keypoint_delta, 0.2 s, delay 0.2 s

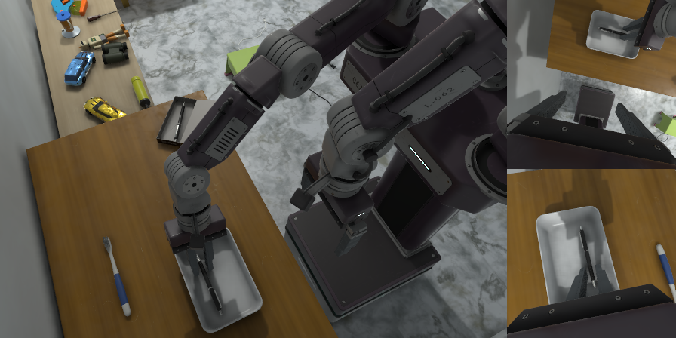R -108 819 259, 2 95 -32, -90 -12 -42, 20. L 128 630 283, 0 100 0, -43 0 90, 110. Camera 1598, 0 85 52, 100 0 0

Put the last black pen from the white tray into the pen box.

R500500499490499496511502506 L500500500
